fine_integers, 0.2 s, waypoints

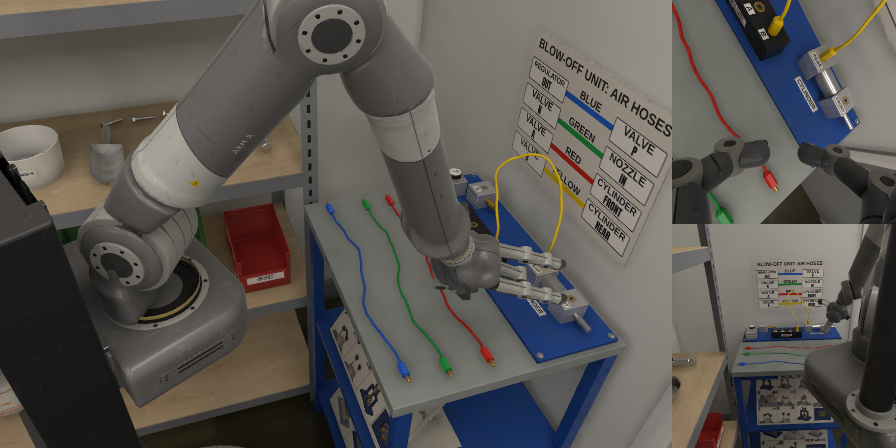R 566 -223 114, 58 -7 -81, 46 -79 40, 26, tips 0 -26 157, 30 125 157, 0 24 160, -30 123 159. Base. Camera -125 -590 870, 51 58 -64, 75 -66 1
56566,-22313,11359,26306,8598,8010,2593,0,-2567,15750,3034,12475,15677,0,2356,16032,-3034,12266,15889,0,0,0

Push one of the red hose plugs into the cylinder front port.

54919,-24566,10757,26526,11088,5584,2599,0,-2567,15757,3034,12472,15678,0,2393,16021,-3034,12522,15639,1,0,-1
